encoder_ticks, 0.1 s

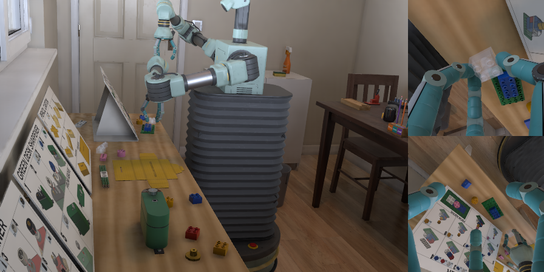R joints 117 70 -81 121 -124 149 64, 334 -353 326, 0 1 -100, -38 92 1, 83, tips 0 -50 147, 43 24 147, -43 25 147. L joints 76 16 -81 116 -145 125 57, 383 14 88, 0 1 -100, 100 5 0, 18, tips 0 36 147, 5 -6 146, -6 -6 146. Torso joints 256. Base. Camera 526 1922 598, -18 -94 -29, -98 17 7
3382,2843,1124,3424,641,3749,2775,83,0,-50,147,43,24,147,-43,25,147,2910,2231,1123,3372,403,3472,2699,18,0,36,147,5,-6,146,-6,-6,146,256,0,0,2048

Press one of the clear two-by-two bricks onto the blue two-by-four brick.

3382,2842,1125,3424,642,3749,2776,83,0,-50,147,43,25,147,-43,24,147,2919,2131,1110,3288,406,3456,2687,4,0,19,141,-8,5,135,9,6,135,256,0,0,2048
